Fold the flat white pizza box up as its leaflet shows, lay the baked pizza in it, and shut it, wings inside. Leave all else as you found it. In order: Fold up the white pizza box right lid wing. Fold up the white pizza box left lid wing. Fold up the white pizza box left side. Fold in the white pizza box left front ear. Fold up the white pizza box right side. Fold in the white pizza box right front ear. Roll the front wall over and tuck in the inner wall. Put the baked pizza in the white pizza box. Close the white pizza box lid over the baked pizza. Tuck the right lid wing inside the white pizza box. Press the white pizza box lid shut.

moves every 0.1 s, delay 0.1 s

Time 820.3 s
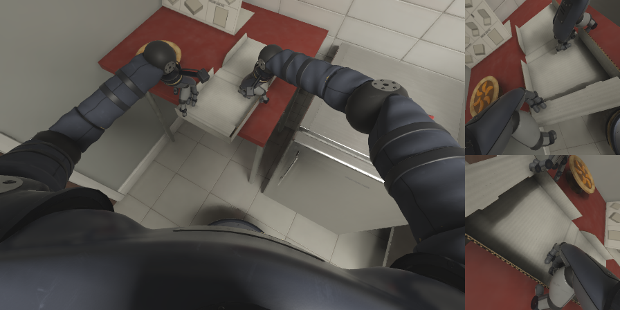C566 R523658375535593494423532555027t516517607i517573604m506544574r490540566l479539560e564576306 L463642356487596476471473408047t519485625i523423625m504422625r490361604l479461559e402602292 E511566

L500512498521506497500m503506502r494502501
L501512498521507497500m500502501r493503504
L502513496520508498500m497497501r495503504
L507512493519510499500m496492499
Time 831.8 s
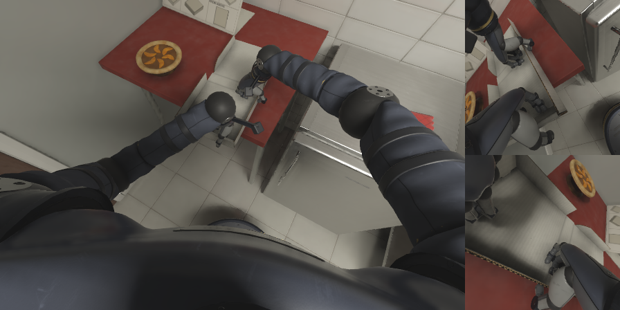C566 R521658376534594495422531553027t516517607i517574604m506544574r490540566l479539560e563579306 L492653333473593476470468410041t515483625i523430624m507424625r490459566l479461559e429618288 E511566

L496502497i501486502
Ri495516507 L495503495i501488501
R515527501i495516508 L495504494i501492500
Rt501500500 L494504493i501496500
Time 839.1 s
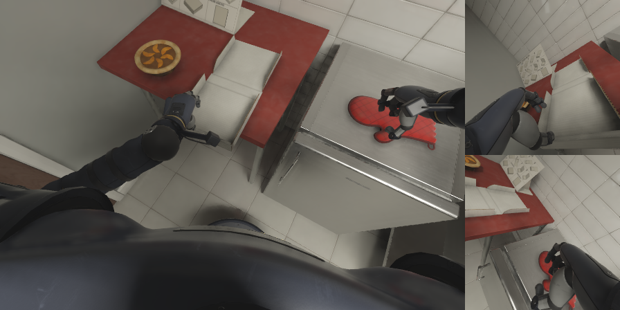C566 R594609319500600500501500600028t516517606i516577608m506544574r490540566l479539560e640550229 L472629337503593537493537407052t515486625i523418627m506421626r490461568l479461560e397611262 E511566

Lt500523498m498477500r497446552l495462547
Li498488497m498483498r498435532l491436531
Lr500459508l494444507
Lr501483498l498472495
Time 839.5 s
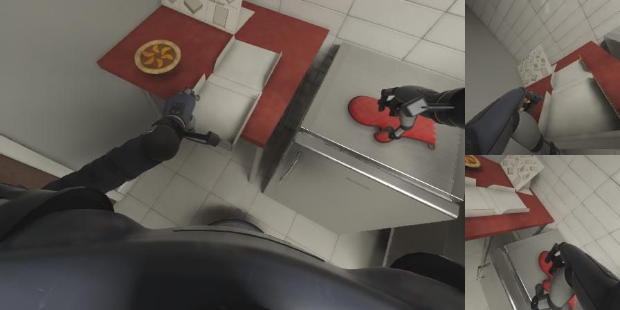C566 R594609319500600500501500600028t516517606i516577608m506544574r490540566l479539560e640550228 L472629337503593537492537407096t515511623i521395625m504394625r487401623l472406607e397611262 E511566

Lr500492498l500490495
Ll500494497
L493501509503498500500t500486501i500508501m500509500r500508500l501509504
L480504524509496500500t500483501i500512501m500513500r500512500l501509504
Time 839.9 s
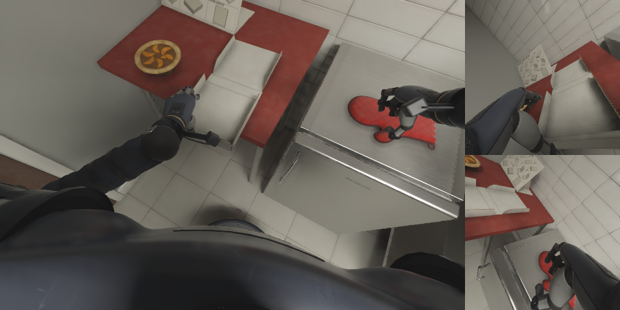C566 R594609319500600500501500600028t516517606i516577608m506544574r490540566l479539560e640550229 L471629339503592538493539408096t515509623i521396625m504395625r488396622l472398604e397611262 E511566

L470506536514494501500t500484501i500513500m500513500r500512500l500509504
L466507539515494501500t500487500i500511500m500513500r500511500l500510502e490492495
R499500500 L466507540515494501500t500488500i500512500m500512500r500512500l499511501e494495497
L467507540516493501500t500494500i500513500m500512500r500512500e500501497
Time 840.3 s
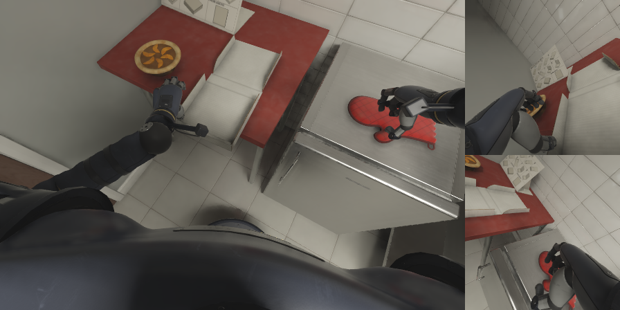C566 R594609319500600500501500600028t516517606i516577608m506544574r490540566l479539560e640551229 L459631353498584554499554416065t515491624i521411625m504411625r488411622l473414610e393608260 E511566

L468507539516493501500t500496500i500505500m500505500r500505500
L468507539516493501500t500497500i500505500m500505500r500505500l500500499
L468508539515493500500i500502500m500501500
L468509538515494500500t501487498i500508499m500504499e515510508
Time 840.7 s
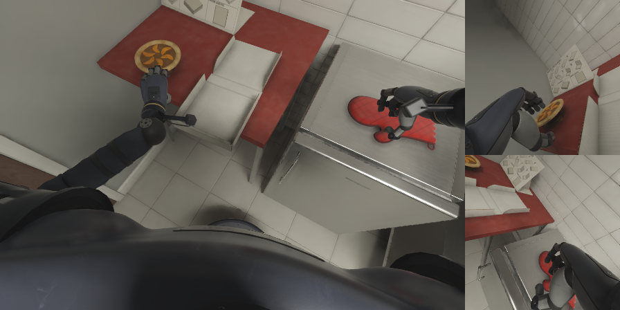C566 R594609319500600500501500600028t516517606i516577608m506544574r490540566l479539560e640550229 L443634373490568573507574433048t515485624i521422625m504420625r488421622l472420609e397611260 E511566

L472514535513495501500t500497500i500502500m500501500e516509513
L479523531509496501500t500502500i500499500m500501500e519509516
L489523522505498500500m500500501
L496512510
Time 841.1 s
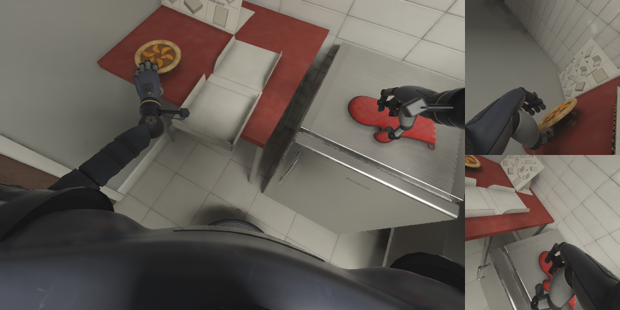C566 R594609319500600500501500600028t516517606i516577608m506544574r490540566l479539560e640551229 L434641386485557581510582444044t515482624i521423625m504422625r488422622l472420609e402614265 E511566

L499503501
hold
L500500499
L500502506
